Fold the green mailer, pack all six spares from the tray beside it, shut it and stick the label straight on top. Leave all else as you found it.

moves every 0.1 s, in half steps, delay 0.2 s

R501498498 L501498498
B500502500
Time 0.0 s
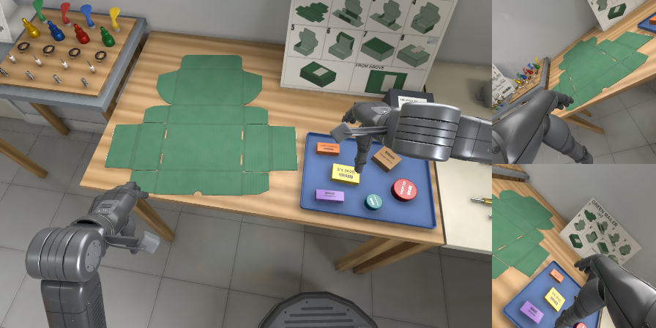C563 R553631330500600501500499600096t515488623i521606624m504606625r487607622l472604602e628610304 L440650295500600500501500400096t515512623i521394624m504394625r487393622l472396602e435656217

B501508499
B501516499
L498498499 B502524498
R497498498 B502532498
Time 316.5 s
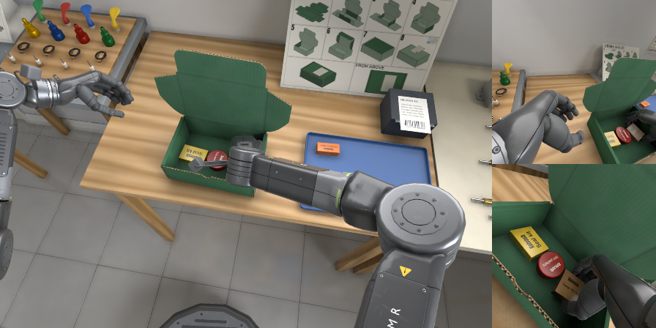C563 R494676341500600501501499600046t516515625i521575625m504575626r487574621l473571609e554595273 L424639362570569482475500403030t515476624i521431625m504431625r488430622l473429609e376633274

Rt500505500i500498500m500499500r500499500
Rt500499500i500501500m500501500r500501500l500501500
Rt500499500i500501500m500501500r500501500l500502500
Rt500499500i500502500m500502500r500502500l500503500
Rt500498500i500502500m500502500r500503500l500503500
Rt500495500i500505500m500506500r500507500l499507500
Rt499497500l499512500
Rt499499500l499512499
Rt499501500l499509499
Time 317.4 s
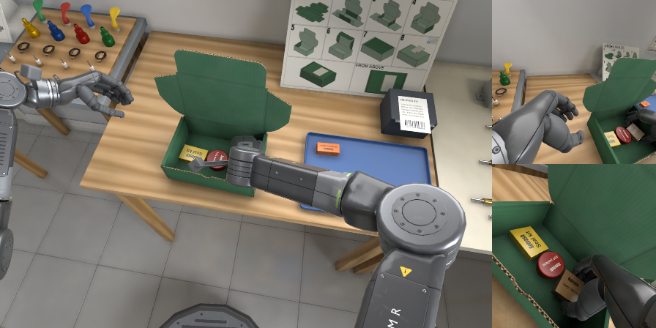C563 R494676341500600501501499600055t516510625i521580625m504581626r487580621l474578609e554596273 L424639362570569482475500403030t515476624i521431625m504431625r488430622l473429609e376633274

R499496497
R499482497t500501500l499502500
R498464499l499501500
R497442498l500496501
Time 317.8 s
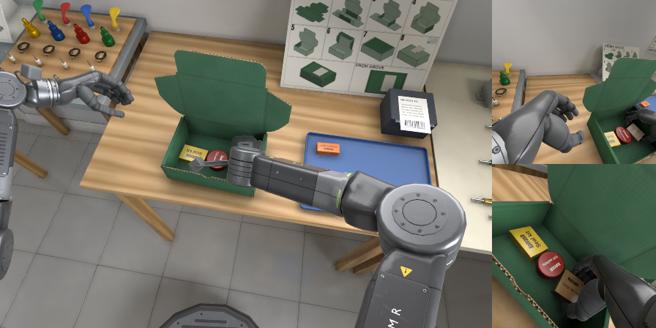C563 R494676341500600501501499600057t515510625i521582625m504583626r487582621l473589608e554596273 L424639362570569482475500403030t515476624i521431625m504431625r488430622l473429609e376633274

R499430494
R508416491500502500500e515450488
R522412488500506500500l500498500
R541432484500512500500
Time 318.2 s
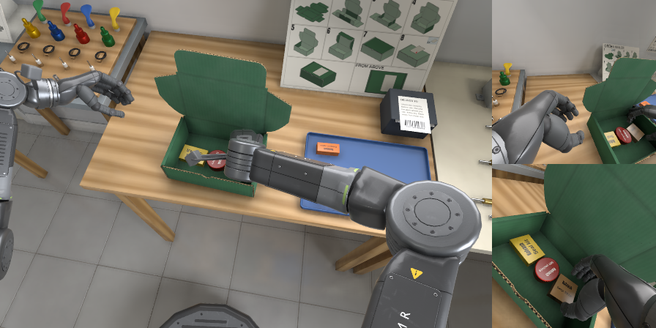C563 R494665340499600501501499600056t515511625i521582625m504583626r487582621l473586609e556588272 L424639362570569482475500403030t515476624i521431625m504431625r488430622l473429609e376633274

R559458479500518500500
R576480478498524499500
R585488479500526500500e544490464
R591496478500528500500
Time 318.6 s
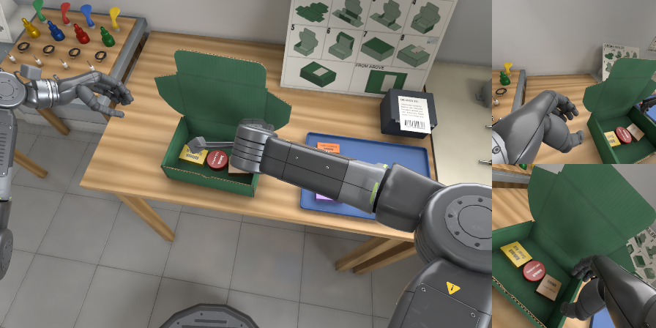C563 R502653337499600501511499599056t515511625i521582625m504583626r487582621l473585609e564583266 L424639362570569482475500403030t515476624i521431625m504431625r488430622l473429609e376633274

R591496473500528500500
R589500469498526499500
R584500469498524499500
R586504470500522500500e542502453
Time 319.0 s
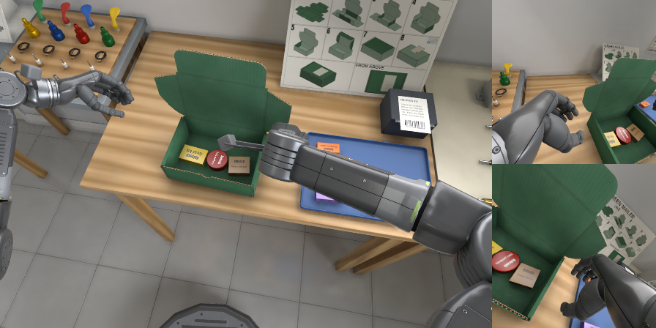C563 R520652332500600501529499596056t515511625i521582625m504583626r487582621l473585609e573583257 L425639362570569482475500403030t515476624i521431625m504431625r488430622l473429609e377633274

R586506470500522500500
R589508469500522500500
R587508468500524500500
R586508470500524500500
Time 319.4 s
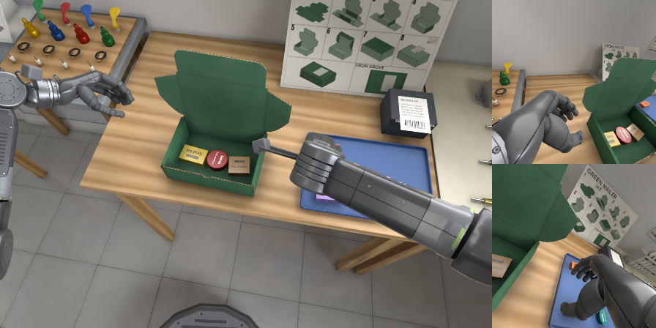C563 R537654326500600501544499590056t515511625i521582625m504583626r487582621l473585609e582584247 L425639362570569482475500403030t515476624i521431625m504431625r488430622l473429609e377633274

R583508470498522499500e527506455
R581510471498522499500 Le500502500
R584512473501522498500e523508457
R590520475500522500500
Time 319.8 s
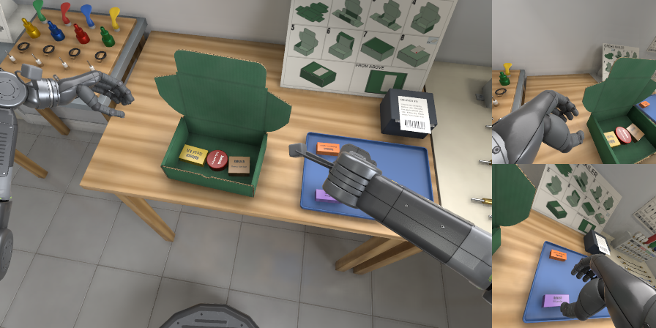C563 R554656320500600501557500582056t515511625i521582625m504583626r487582621l473585609e588586237 L425639362570569482475500403030t515476624i521431625m504431625r488430622l473429609e377632274

R592522479500522500500
R578536479500520500500
R557548482501516498500
R528554490501510498500
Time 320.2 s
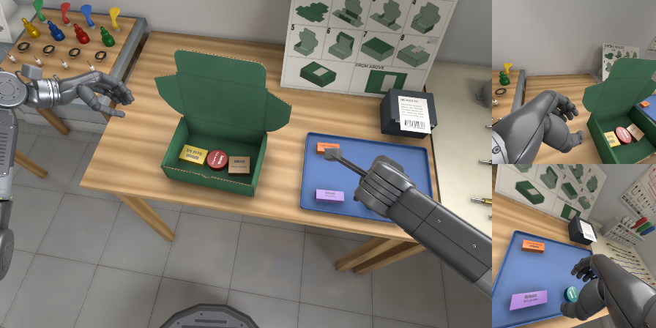C563 R572660315499600501569500573056t515511625i521582625m504583626r487582621l473585609e591590229 L425639362570569482475500403030t515476624i521431625m504431625r488430622l473429609e376633274

R509558497
R498548499e491508521
R497534498
R497518498
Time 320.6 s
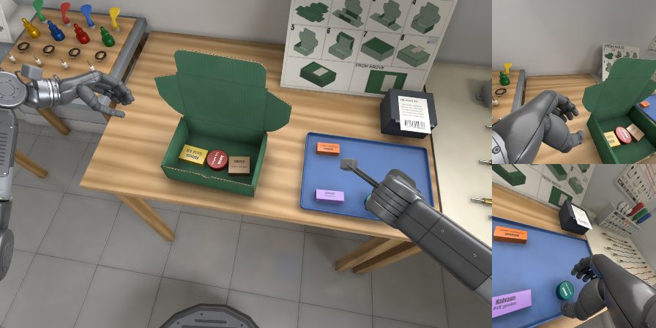C563 R577671313500600501573499568056t515511625i521582625m504583626r487582621l473585609e591593230 L425639362570570482475500403030t515476624i521431625m504431625r488430622l473429609e377633274

R498512496
R498504499
hold
hold
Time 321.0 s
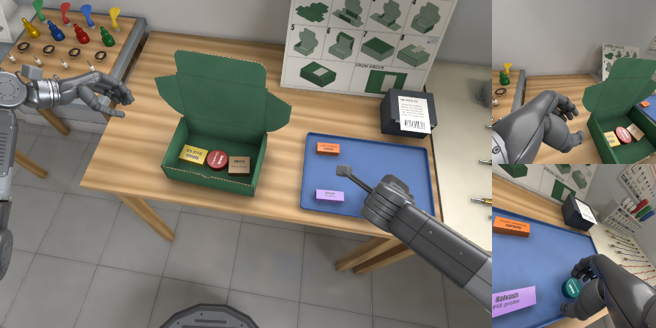C563 R577676313500600501573499568056t515511625i521582625m504583626r487582621l473585609e590593231 L425639362570569482475500403030t515476624i521431625m504431625r488430622l473429609e377632274

hold
Rt500504500i500495500m500495500r500495500l500495500
hold
Rt500504500i500495500m500495500r500495500l500496500
Rt500504500i500495500m500494500r500495500l500495500
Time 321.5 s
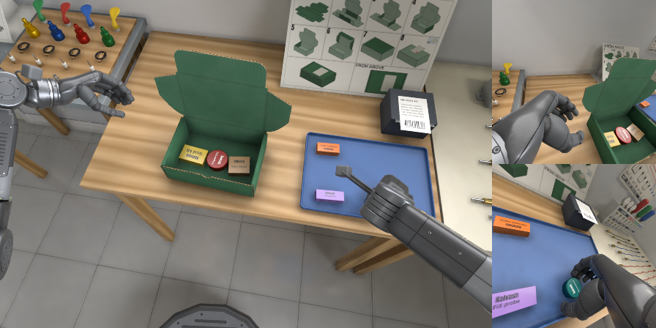C563 R577676313500600501573499568050t515514625i521578625m504579626r487579621l473581609e590593231 L425639362570569482475500403030t515476624i521431625m504431625r488430622l473429609e377632274

Rt500504500i500495500m500494500r500495500
Rt500504500i500495500m500494500r500495500l500496500
Rt500505500i500495500m500494500r500495500l500495500
Rt500505500i500495500m500494500r500495500
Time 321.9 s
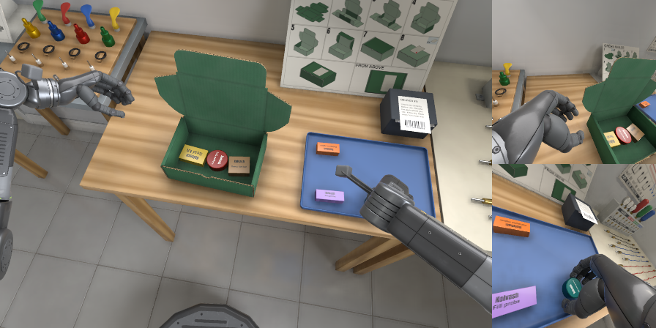C563 R577676313500600501573499568039t515518625i521572625m504572626r487573621l473576609e590593231 L425639362570569482475500403030t515476624i521431625m504431625r488430622l473429609e377632274

Rt499502500i500495500m500497500r500495500l500495500
Rt500505499i500498499m500498499r500494500l500493500
Rt500512498i499496499m500497499
Rt501519496i499493498m500496498
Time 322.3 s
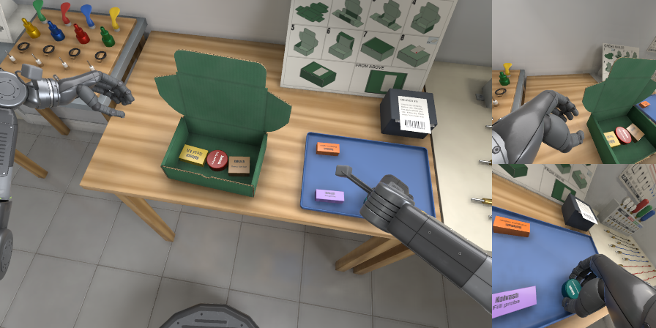C563 R577676313500600501573499568035t515519625i521569626m504569626r487566621l473569609e590593231 L425639362570569482475500403030t515476624i521431625m504431625r488430622l473429609e377632274

Rt501519496i499491498m500495498
Ri500489498m500492498r500498500l500498500
hold
hold
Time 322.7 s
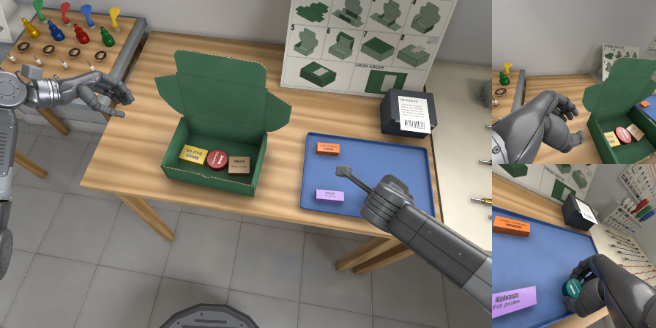C563 R577676313500600501573499568033t515522624i521570626m504570626r487563621l473565609e590593231 L425639362570569482475500403030t515476624i521431625m504431625r488430622l473429609e377632274

hold
R499478497
R498458496
R498442496500498500500
R492442497
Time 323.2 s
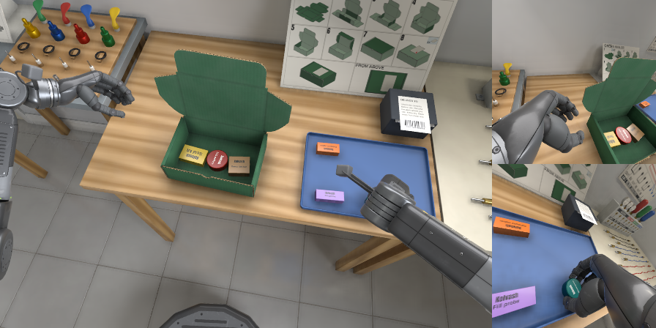C563 R577672313500600501573499568032t515522625i521569626m504569626r487562621l473564609e591592230 L425639362570569482475500403030t515476624i521431625m504431625r488430622l473429609e377632274

R474448507500492500500
R449458517500486500500
R421466527500482500500e482480543
R402472530498482499500
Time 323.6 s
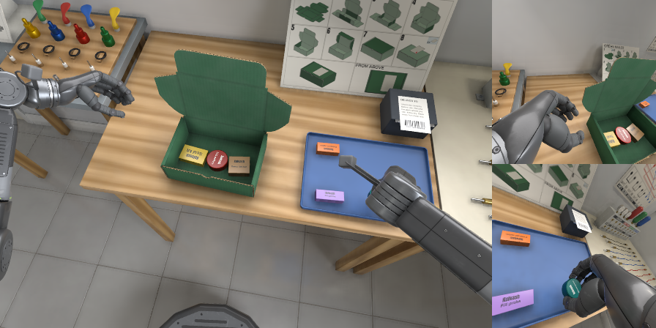C563 R573663315500600501569499572032t515522625i521569626m504569626r487562621l473564609e591590229 L425639362570570482475500403030t515476624i521431625m504431625r488430622l473429609e377632274

R398476529498484499500
R402480527500484500500
R408480524502486501500e466484557
R411480524502488501500
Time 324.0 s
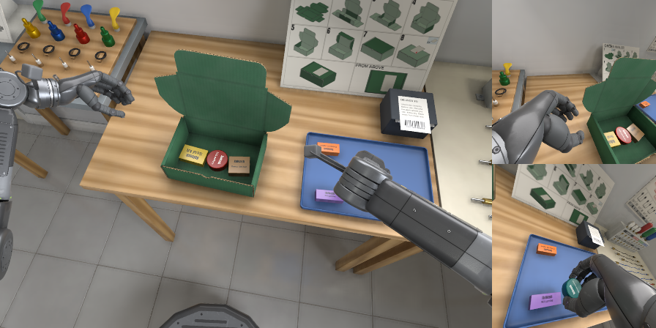C563 R554658321500600501561499579032t515522625i521569626m504569626r487562621l473564609e586587241 L425639362570569482475500403030t515476624i521431625m504431625r488430622l473429609e377632274

R413480525500490500500
R414480526500490500500
R415484524500488500500
R414484526500488500500e449488553
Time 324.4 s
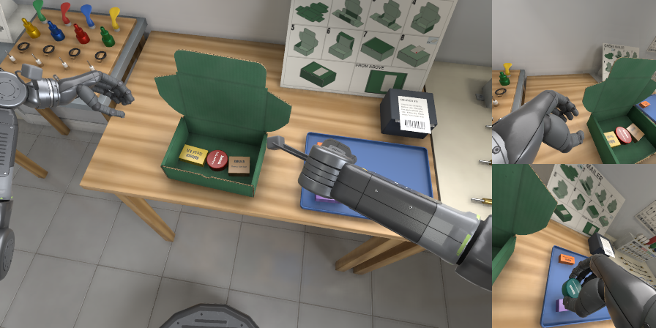C563 R537655327500600501554499584032t515522625i521569626m504569626r487562621l473564609e578584252 L425639362570570482475500403030t515476624i521431625m504431625r488430622l473429609e376634275

R414486526500490500500
R412486526502490501500
R411492524500490500500
R410492525502490501500e436496547
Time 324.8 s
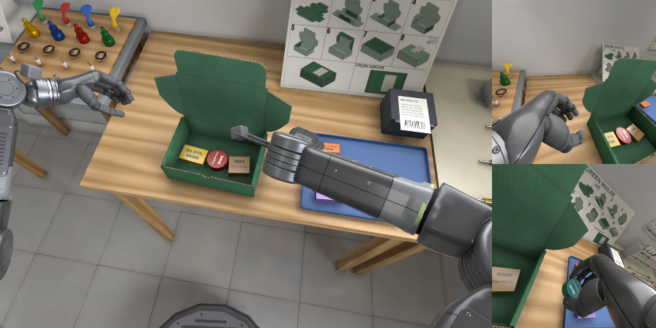C563 R520653332500600501548499588032t515522625i521569626m504569626r487562621l473564609e568583262 L424639362570569482475500403030t515476624i521431625m504431625r488430622l473429609e376633274

R411496524500492500500
R408498524502492501500
R407498519500492500500e425504542
R410498518502494501500
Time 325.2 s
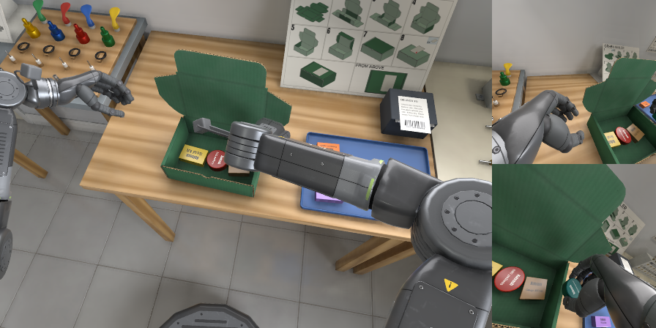C563 R502652338500600501543499590032t515522625i521569626m503569626r487562621l473564609e555583272 L424639362570569482475500403030t515476624i521431625m504431625r488430622l473429609e377633274

R415502517500494500500
R426510519502496501500
R437536516e432526525
R449560512
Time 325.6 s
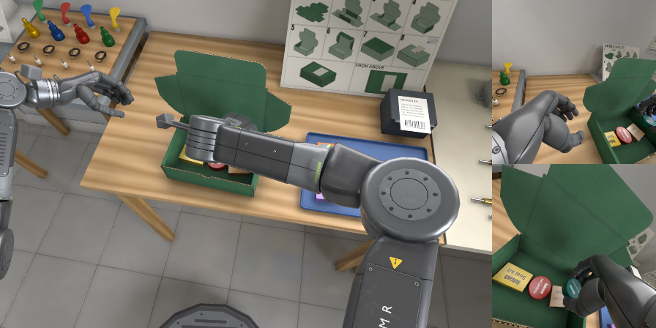C563 R485653342500600501539499592032t515522625i521569626m503569626r487562621l473564609e541584278 L424639362570569482475500403030t515476624i521431625m504431625r488430622l473429609e376633274

R468570505
R487568501
R500548500
R504532498t502518496i499490497m501493497
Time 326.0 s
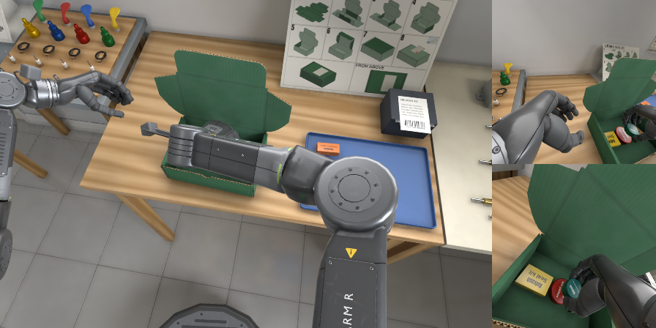C563 R478666344500600501539499592032t515522625i521569626m503569626r487562621l473564609e533592281 L424639362570569482475500403030t515476624i521431625m504431625r488430622l473429609e376633274

R502518497
R502510497
R501506498
hold
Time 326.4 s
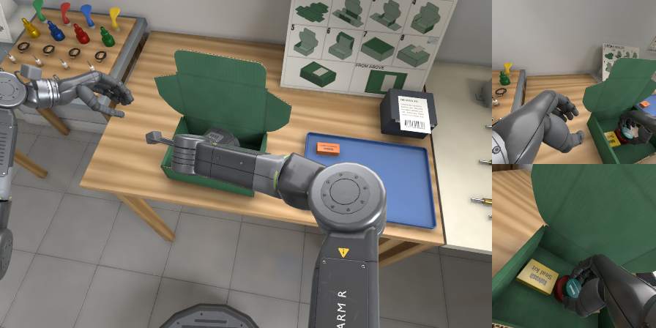C563 R478671344500600501539499592032t516521625i521569625m504569625r487562621l473564609e532595281 L424639362570569482475500403030t515476624i521431625m504431625r488430622l473429609e376633274

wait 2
Rt501509498i500495499m500497499
Rt500501500i500500501m500500501
Rt500499500i500501500m500501500r500501500l500501500
Rt500499500i500502500m500502500r500502500l500502500
Rt500498500m500503500r500503500l500503500
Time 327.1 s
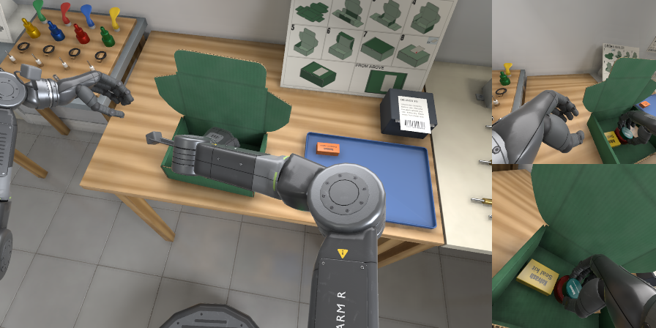C563 R478671345500600501539499592034t516520625i521569626m504569626r487562621l473564609e532596281 L424639362570569482475500403030t515476624i521431625m504431625r488430622l473429609e377633274

Rt500498500i500503500m500503500r500504500l500504500
Rt500494500i500509500m500509500r500511500l500511500
R502500497498500499500t500497500i500510500m500510500r500511500l500513500
Ri500510500m500509500r500510500
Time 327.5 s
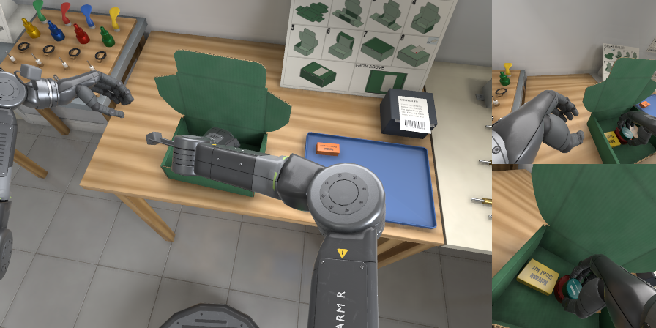C563 R478671344500600502539499592038t515518625i521571625m504571625r487566621l473568609e532596281 L424639362570569482475500403030t515476624i521431625m504431625r488430622l473429609e377633274

Rt500501500i500503500
R501490498i500498500m500501500e497490501
R501472498m500497500
R503454499
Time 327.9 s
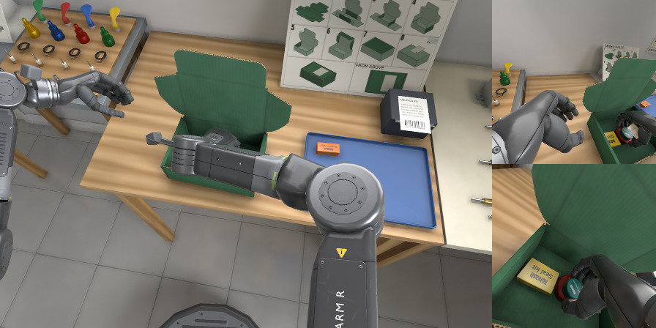C563 R478672344500600501539499592051t515515625i521581625m504581625r487578621l473580609e532595281 L424639362570569482475500403030t515476624i521431625m504431625r488430622l473429609e376633274

R506442499500498500500
R522434492m500499500
R546430484500496500500e554454483
R567442474500494500500
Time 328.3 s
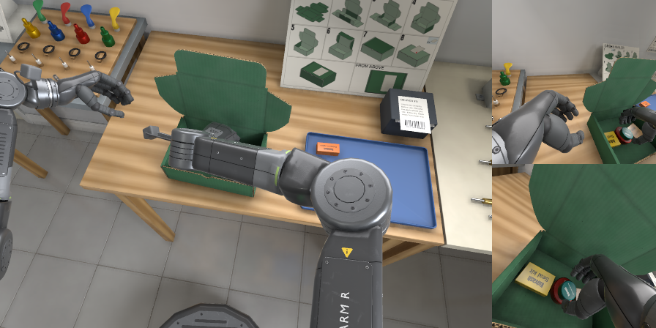C563 R478663344500600501538499592048t515516625i521578625m504578625r487578621l473580609e535589281 L424639362570569482475500403030t515476624i521431625m504431625r488430622l473429609e376633274

R579462470500490500500
R583482468500490500500
R588492471500490500500e586490455
R588496471499488502500
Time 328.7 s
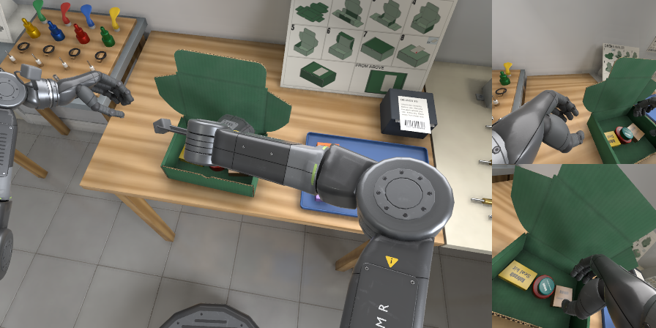C563 R491654340500600501534499594047t515516625i521578625m504578625r487578621l473580609e550583274 L424639362570569482475500403030t515476624i521431625m504431625r488430622l473429609e376633274

R589496469499488502500
R588498467500488500500e577498443
R589498462500490500500
R588502459498490499500
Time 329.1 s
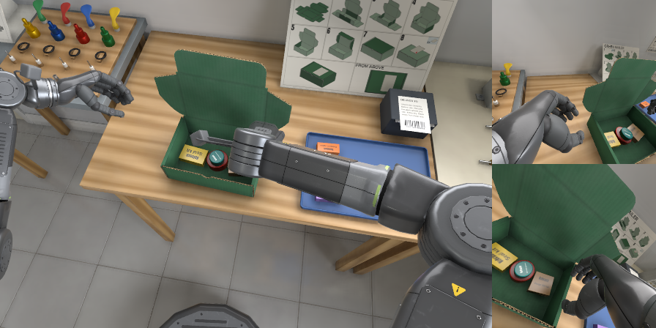C563 R508653334499600501526499596047t515516625i521578625m504578625r487578621l473580609e567583263 L424639362570569482475500403030t515476624i521431625m504431625r488430622l473429609e377633274

R589506458500490500500
R586512458500490500500
R583514460500492500500e554510428
R578516467498492499500
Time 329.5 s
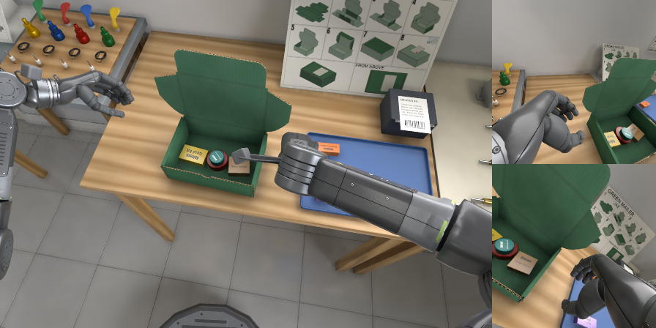C563 R526654326500600501519499598047t515516625i521578625m504578625r487578621l473580609e581585249 L425639362570569482475500403030t515476624i521431625m504431625r488430622l473429609e376633274

R572520473500490500500
R568536480
R559552486500496500500
R545564493
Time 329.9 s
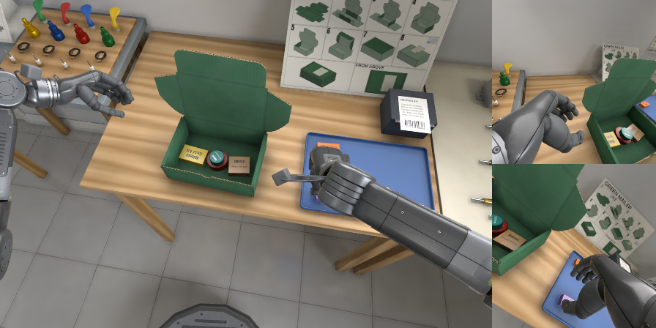C563 R541658320499600501513499599047t515516625i521578625m504578625r487578621l473580609e588587236 L425639362570569482475500403030t515476624i521431625m504431625r488430622l473429609e377632274

R524566496
R506554499
R498538499
R498522499e495502511
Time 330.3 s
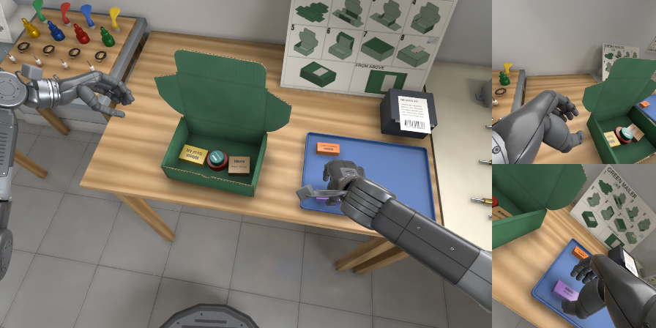C563 R548670318499600501512499599047t515516625i521578625m504578625r487578621l473580609e589592235 L425639362570570482475500403030t515476624i521431625m504431625r488430622l473429609e377632274

R499512497
R499506497
hold
hold
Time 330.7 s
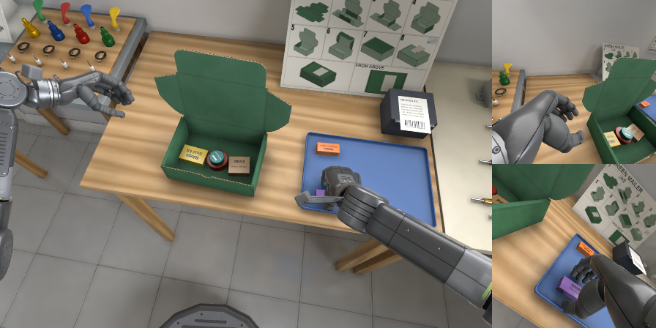C563 R548675318499600501512499599047t515516625i521578625m504578625r487578621l473580609e588593236 L425639362570569482475500403030t515476624i521431625m504431625r488430622l473429609e377633274

hold
Rt500503500i500497500m500497500r500497500l499498500
Rt500505500i500495500m500495500r500495500l499496500
Ri500495500r500495500l500496500
Rt500505500i500495500m500495500r500495500l500495500
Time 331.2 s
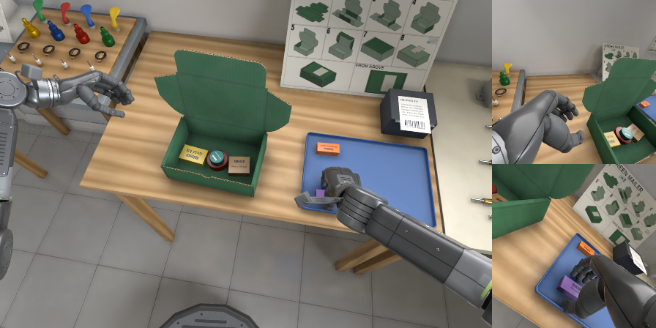C563 R548676318499600501512499599044t515518625i521576625m504576625r487576622l473579609e588593236 L425639362570569482475500403030t515476624i521431625m504431625r488430622l473429609e377633274

Rt500505500i500495500m500495500r500495500l500495500
Rt500505500i500495500m500495500r500495500l500495500
Rt500505500i500495500m500495500r500495500l500495500
Rt499505500i500495500m500495500r500495500l500495500
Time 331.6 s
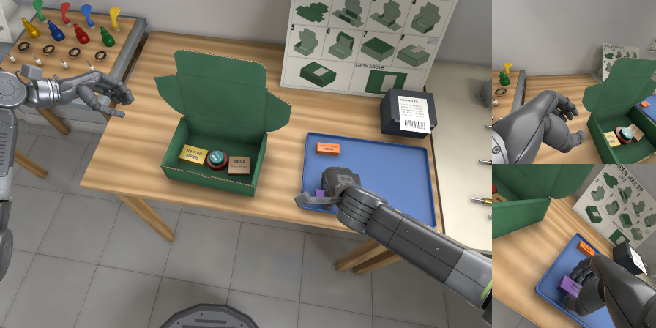C563 R548676318499600501512499599031t515524625i521570625m504570625r487570622l472573609e588593236 L425639362570569482475500403030t515476624i521431625m504431625r488430622l473429609e377633274

Rt499505500i500495500m500495500r500495500l500495500
Rt500501500i500499500m500495500r500495500l500495500
Rt500507498i500497499m500499499r500499500l500495500
Rt501515496i499494498m500499499r500498499
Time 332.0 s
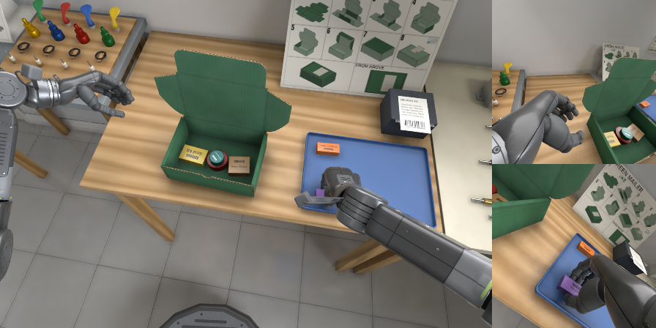C563 R548676318499600501512499599023t515527625i521565626m504565625r487565622l473567609e588593236 L425639362570569482475500403030t515476624i521431625m504431625r488430622l473429609e377633274

Rt501520493i499491497m500498498r500498499
Rt501518494m500496498
Rt500518495i500489497m500495498l500499500
Rt500517495
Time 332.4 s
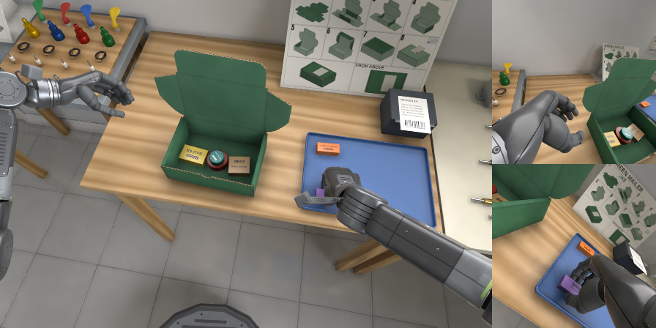C563 R548676318499600501512499599021t516529624i521566625m504565625r487564622l473562609e588593236 L425639362570569482475500403030t515476624i521431625m504431625r488430622l473429609e377633274

hold
hold
R498480499
R498462499
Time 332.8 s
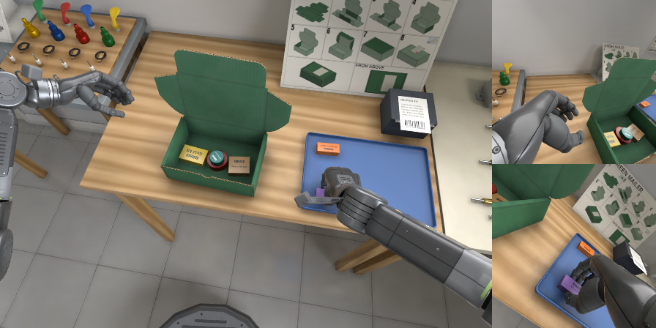C563 R548676318499600501512499599021t516529624i521565625m503565625r487564622l473561609e588593236 L425639362570569482475500403030t515476624i521431625m504431625r488430622l473429609e377633274

R497444501
R490436501
R467426503
R445426505
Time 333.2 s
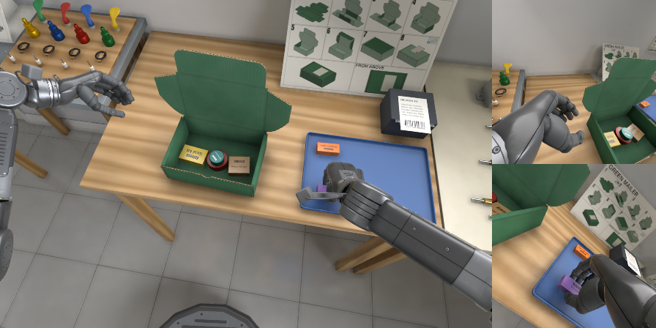C563 R548667319499600501512499599021t516529624i521565625m503565625r487564622l473561609e589590234 L425639362570569482475500403030t515476624i521431625m504431625r488430622l473429609e377633274

R428438508500502500500e477470543
R421454516t499517495m501495499r501497499
R418470523498506499500
R417478532498508499500
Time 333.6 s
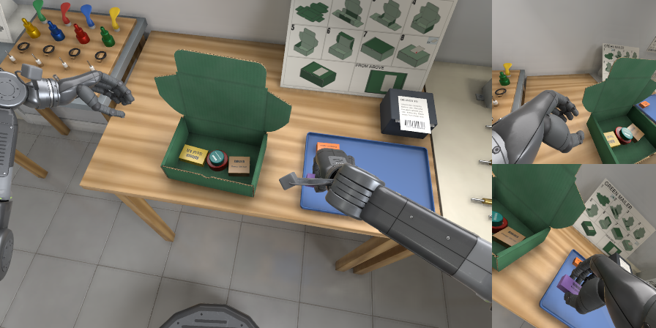C563 R536655321499600501513499599021t516529624i521565625m504565625r487564622l473561609e586585240 L425639362570569482475500403030t515476624i521431625m504431625r488430622l473429609e376634275

R416486538500508500500
R414488542502508501500e431486577
R415492543500508500500
R414494542501508498500
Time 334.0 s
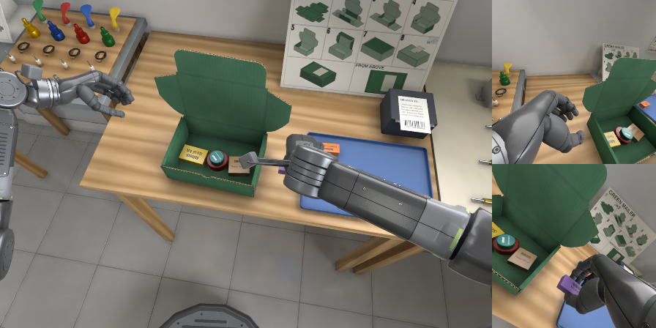C563 R519652328499600501518500598021t516529624i521565625m504565625r488564622l473561609e575582255 L425639362570569482475500403030t515476624i521431625m504431625r488430622l473429609e376633274

R416502534501506498500
R414498530e428500553
R413498527502502501500
R411500524
